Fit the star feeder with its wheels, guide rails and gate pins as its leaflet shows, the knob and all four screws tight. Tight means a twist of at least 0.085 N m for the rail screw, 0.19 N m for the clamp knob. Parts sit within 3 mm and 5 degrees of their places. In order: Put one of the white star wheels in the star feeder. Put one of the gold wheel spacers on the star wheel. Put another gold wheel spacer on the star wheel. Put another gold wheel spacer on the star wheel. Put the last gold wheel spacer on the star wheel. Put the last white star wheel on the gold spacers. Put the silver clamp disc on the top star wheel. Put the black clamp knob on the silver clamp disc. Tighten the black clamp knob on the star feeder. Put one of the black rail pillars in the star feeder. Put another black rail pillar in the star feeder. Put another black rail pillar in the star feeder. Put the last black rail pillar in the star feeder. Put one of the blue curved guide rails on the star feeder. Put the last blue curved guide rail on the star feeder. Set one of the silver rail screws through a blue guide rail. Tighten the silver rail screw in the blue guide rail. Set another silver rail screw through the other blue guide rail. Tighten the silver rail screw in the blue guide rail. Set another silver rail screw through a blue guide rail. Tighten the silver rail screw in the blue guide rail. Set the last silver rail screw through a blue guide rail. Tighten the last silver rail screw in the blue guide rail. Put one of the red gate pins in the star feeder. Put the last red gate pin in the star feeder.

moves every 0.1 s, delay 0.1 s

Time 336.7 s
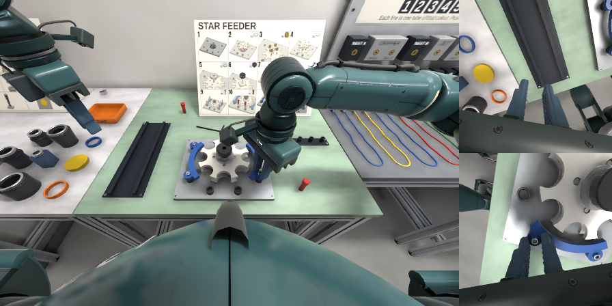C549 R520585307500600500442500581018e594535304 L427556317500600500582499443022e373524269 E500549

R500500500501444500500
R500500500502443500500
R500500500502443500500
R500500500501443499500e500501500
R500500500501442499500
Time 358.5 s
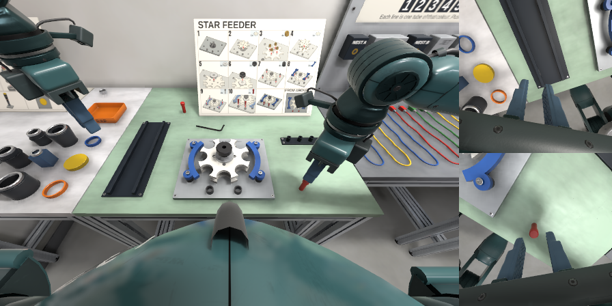C549 R547578302500600501566499575032e618533283 L427556317500600499582500443022e373523269 E500549

R500519499
R500516500
R500509500
hold
hold
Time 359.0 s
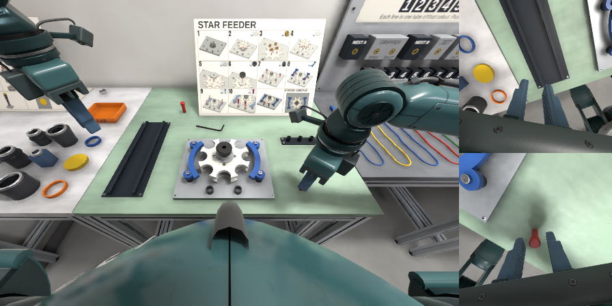C549 R547586301501600500566499575032e619537283 L427556317500600499582500443022e373523269 E500549

R500500500500500501476
hold
hold
hold
hold
hold
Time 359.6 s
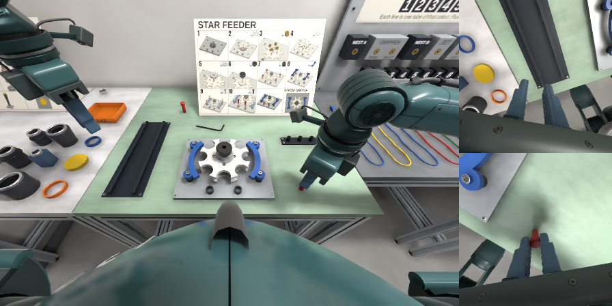C549 R547586301500600500566500575015e619537283 L427556317500600499582500443022e373523269 E500549

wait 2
R500490500
R497481499
R484479499
R469482498499500499500
R455486497
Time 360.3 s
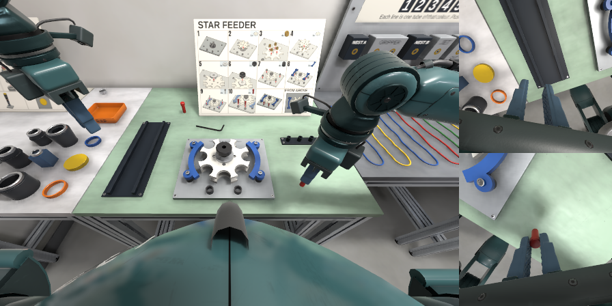C549 R544579301500600501566500575014e616534286 L427556317500600500582500443022e373523269 E500549

R447487497500499500500e450484540
R445488496e446484535
R447490496e447487528
R455496497499500501500e455493520
R464502498e464496513
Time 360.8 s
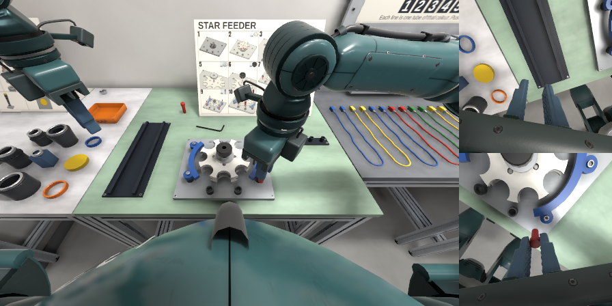C549 R516573300501600500566499575014e589526306 L427556317500600499582500443022e373523269 E500549

R479509499
R493513500
R499510500
R500504500500499500500
hold
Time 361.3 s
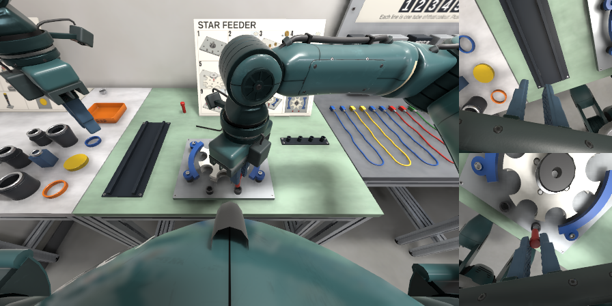C549 R506576299500600499566500575014e579527310 L427556317500600499582500443022e373523269 E500549

hold
hold
R501502500
R501504500
R502505499
R502505499
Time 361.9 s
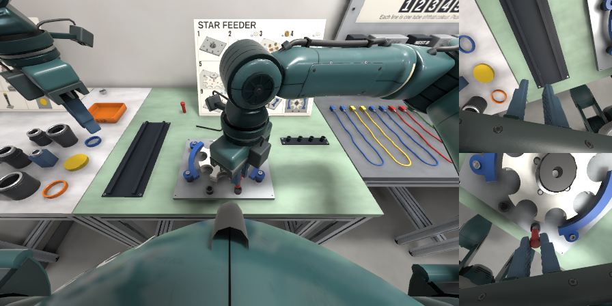C549 R506577299501600500565500576014e579527310 L427556317500600499582500443022e373523269 E500549

R501505500
R500505500
R500505500
R500505500
R500505500
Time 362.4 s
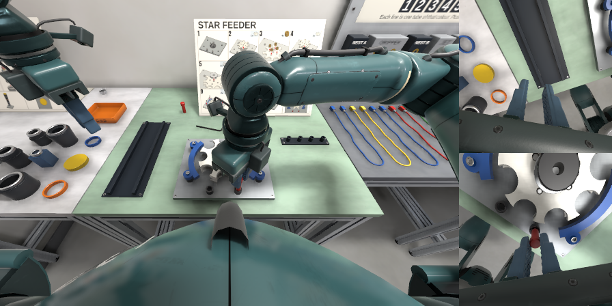C549 R507580299501600500565500576014e580529310 L427556317500600499582500443022e373523269 E500549

R500506500
R500506500
R501505500
hold
hold
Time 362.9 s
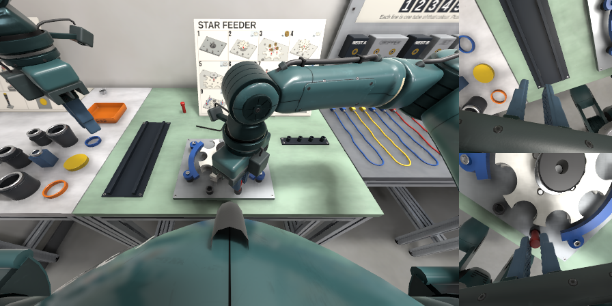C549 R506583299500600500565500576014e580531310 L427556317500600499582499443022e374523269 E500549

R501501500500500499511 L504502509501500500510
L508504519501499499500
L512506530501499499500
L516508538502499499500
L519510545503498499500
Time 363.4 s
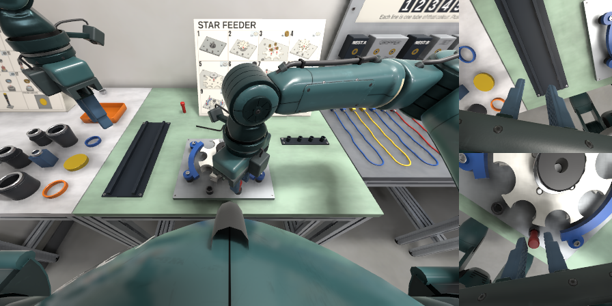C549 R507583299501600500565500576025e580531310 L430557325501600501583499444032e377523275 E500549

L521511550504498499500e525497532
L522511553504498498500e528498532
L522511554504498498500e531498531
L522511554504498498500
R500498500 L522510553504498498500
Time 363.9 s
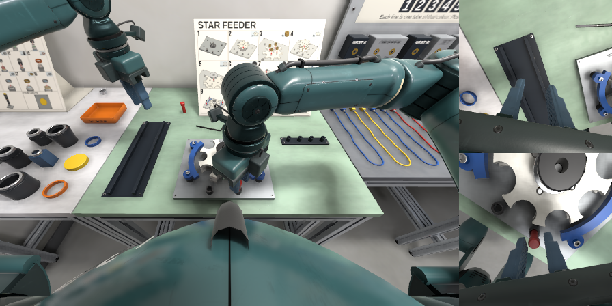C549 R507583299501600500565499576025e580530310 L442563352504600506585500447032e391521292 E500549

R500489500 L522511552504498499500
R502479501 L521511550504499499500
R511474503500502501500 L518513542504499498500
R524473506500503500500 L513516532504499499500
R540476510500505500500 L508517519
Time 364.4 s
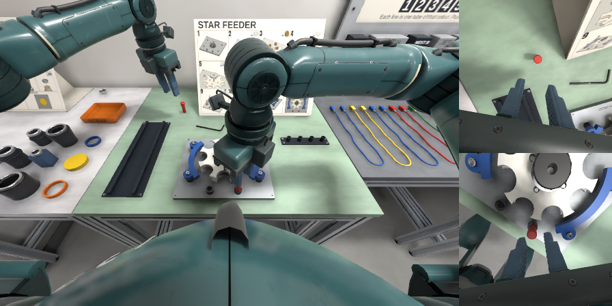C549 R509575300500600500566500575025e582527309 L453570379507599511586499449032e414525307 E500549

R552479513500506500500 L504514508
R557480515500507500500 L501508503
R558480515501507499500e547498464 L500503501
R558480515501507499500e542498462
R557480515500507499500
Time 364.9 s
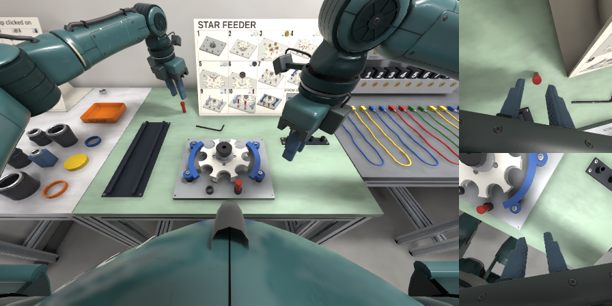C549 R536563306500600500574500567025e608525293 L456576384507599513586500450032e418528309 E500549

R557481515500507499500
R556482515500506499500e525497464
R550487513500506499500e519496469
R541493511501505500500
R525505507500503499500
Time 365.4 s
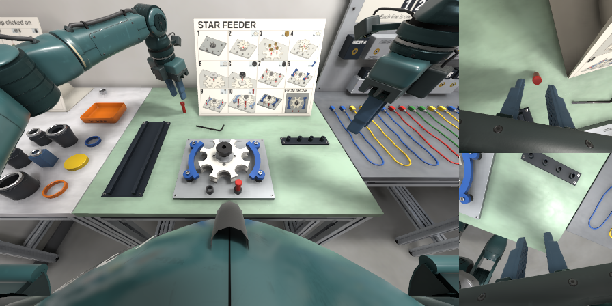C549 R567553313500600500582500557025e623525274 L455576384507599513586501450032e418529309 E500549

R509513503500501499500
R501511501 L500500500
R500504500
hold
hold
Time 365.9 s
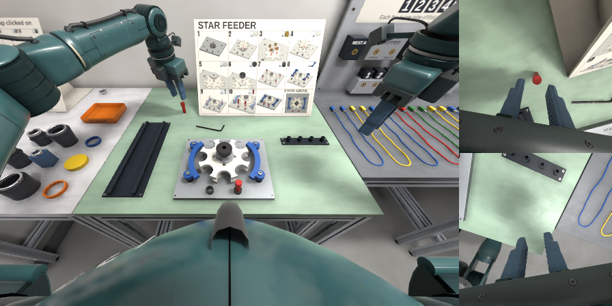C549 R573557315500600500583500555025e626528270 L456576384507599513586501450032e418529309 E500549

L501509500500500499500
L503518500
L502521501e501505501
L502517502e502504501
L501508501
